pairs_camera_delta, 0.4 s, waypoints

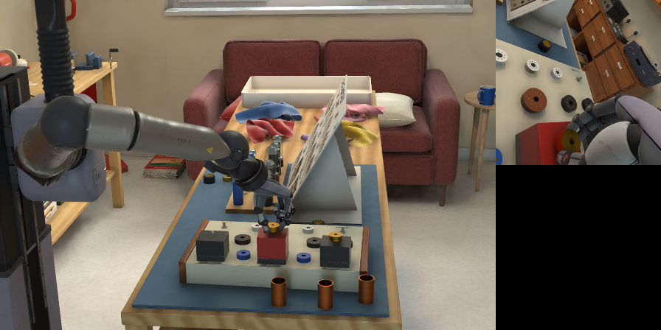R 49 118 1524, 3 95 31, 85 -19 49, 18, tips 11 24 104, 19 55 105, 5 54 104, -9 35 49. Base. Camera 718, -3 -95 -31

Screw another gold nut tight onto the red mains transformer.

position x=-1 y=-2 z=+1 rotation rx=+1.3 ry=+38.4 rz=+12.0 grip=-15 thumb thumb_x=+6 thumb_y=+19 thumb_z=-6 index index_x=-1 index_y=-10 index_z=-3 middle middle_x=-1 middle_y=-7 middle_z=-3 ring ring_x=+0 ring_y=+1 ring_z=-2
